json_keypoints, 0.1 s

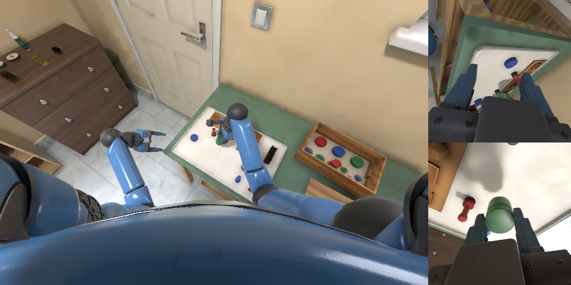R 484 -24 107, 6 22 -97, -97 -23 -11, 41. L 456 274 101, 34 -55 -76, 85 -16 50, 66. Base. Camera 94 2 817, 46 1 -89, 3 -100 0
{"right": {"points": [477.6, -49.9, 224.1, 514.1, -16.6, 110.5, 454.7, -30.5, 103.9]}, "left": {"points": [414.5, 340.1, 192.0, 492.0, 266.9, 122.3, 419.3, 280.7, 79.4]}, "base": [0.0, 0.0, 0.000]}

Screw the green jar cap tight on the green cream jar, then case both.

{"right": {"points": [462.5, -48.6, 230.8, 491.0, 1.3, 122.3, 450.6, -28.7, 110.2]}, "left": {"points": [423.4, 292.8, 181.7, 495.6, 204.1, 125.4, 419.1, 207.4, 87.2]}}
